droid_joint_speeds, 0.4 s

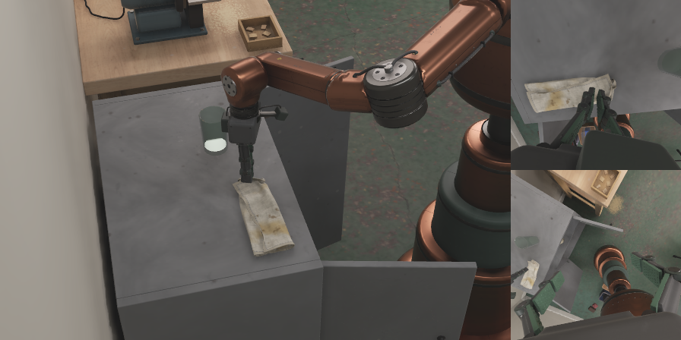R joints 102 25 -66 70 -80 102 -112, 502 94 1326, 0 0 -100, 0 -100 0, 138. L joints 13 82 -30 100 79 -75 41, 439 602 976, 0 0 -100, 38 -92 0, 8. Torso joints 572. Camera -309 1710 2177, 41 -62 -67, -85 -53 -3

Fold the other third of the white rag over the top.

[0.00, 0.00, 0.00, 0.00, 0.00, 0.00, 0.00, 0.00, 0.00, -0.01, -0.04, -0.01, -0.01, 0.04, -0.57, 0.94, 0.000]
